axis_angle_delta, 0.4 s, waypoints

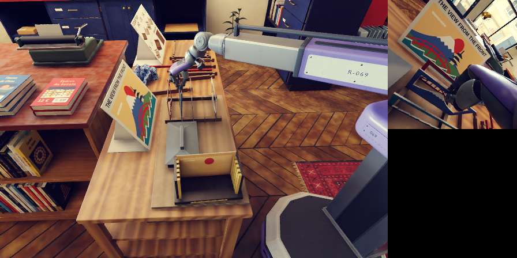R 621 -578 148, -3 -10 -99, 96 -28 0, 0, tips 15 40 122, 21 53 121, 4 55 123, -13 56 119, -28 52 107. Base. Camera 781 266 680, -19 -71 -68, -96 27 -1

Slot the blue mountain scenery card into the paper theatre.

position: -0.1 -0.3 7.4; rotation: 0.10 -0.05 -0.99 0.1; thumb: 0.1 0.6 -0.2; index: 0.0 -0.3 -0.1; middle: 0.0 -0.2 -0.1; ring: 0.0 -0.2 0.0; little: 0.0 0.0 0.0
base: 0.0 0.0 0.0
